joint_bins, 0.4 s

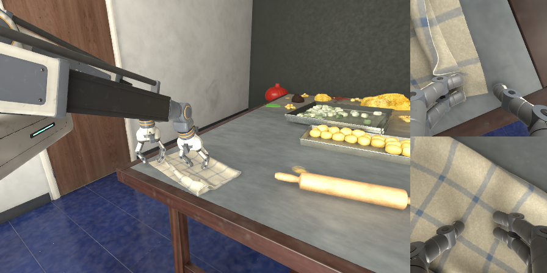R joints -55 72 266 -2 -51 81, 481 434 20, 23 28 -93, 89 -44 9, 35, tips 0 -27 145, 12 26 146, -12 26 146. L joints 53 65 41 -1 -63 -40, 300 514 19, 0 4 -100, -98 -22 -1, 36, tips 0 27 146, 12 -27 147, -12 -26 147. Torso joints 710. Camera 408 -323 404, 13 93 -34, 99 -15 -3

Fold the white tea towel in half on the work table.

128 128 128 128 128 128 77 128 127 128 128 128 128 128 128 128 133 128 130 129 130 57 72 128 128 128 128 129 128 128 127 128 128
